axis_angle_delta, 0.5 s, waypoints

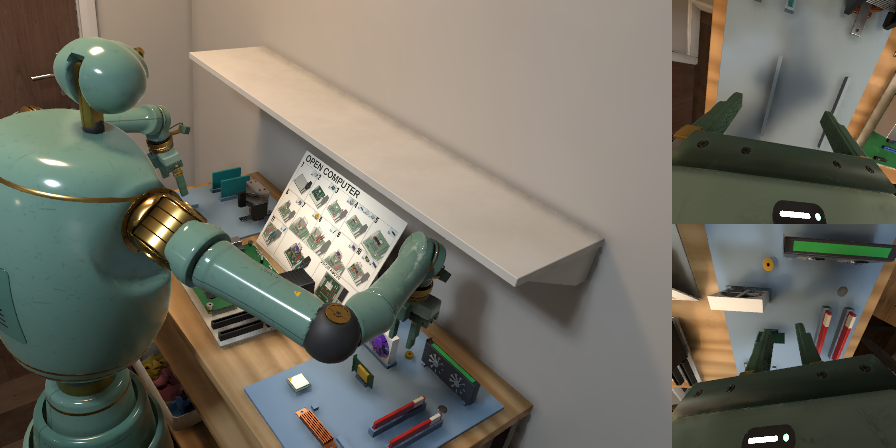R 431 -516 136, 0 1 -100, 5 -100 -1, 32. L 468 319 123, 25 -5 -97, -17 -98 0, 110. Base. Camera -404 -942 964, 68 51 -53, 66 -75 11

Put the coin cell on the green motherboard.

right position: 0.8 -10.3 -1.4; rotation: -0.03 -0.01 -1.00 13.9
